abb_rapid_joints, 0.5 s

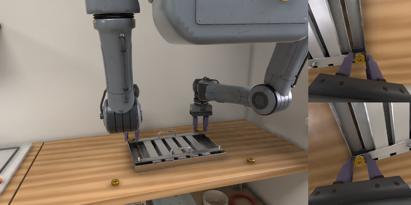R joints 10 -3 -18 82 25 -92 -1, 474 -140 53, 0 0 -100, 10 100 1, 37. L joints 6 -1 -3 87 -24 -93 10, 459 190 52, 0 0 -100, 28 96 0, 37. Torso joints 727. Base. Camera -473 260 458, 95 -18 -26, -19 -98 -3
T_ROB_R: MoveAbsJ [9.7,-2.7,-18.1,81.7,24.9,-91.8,-1.1], vmax, fine, tool0;
T_ROB_R: g_MoveTo 37.2;
T_ROB_L: MoveAbsJ [5.6,-1.1,-2.7,86.9,-23.7,-92.5,10.2], vmax, fine, tool0;
T_ROB_L: g_MoveTo 36.8;
Set_torso [727.3];
Set_base [0.0,0.0,0.0];

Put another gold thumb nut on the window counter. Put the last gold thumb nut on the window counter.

T_ROB_R: MoveAbsJ [14.4,-6.2,-21.4,74.4,62.1,-89.9,32.9], vmax, fine, tool0;
T_ROB_L: MoveAbsJ [10.7,-1.0,3.1,80.5,-60.2,-92.0,-26.5], vmax, fine, tool0;
Set_base [0.1,0.1,0.0];
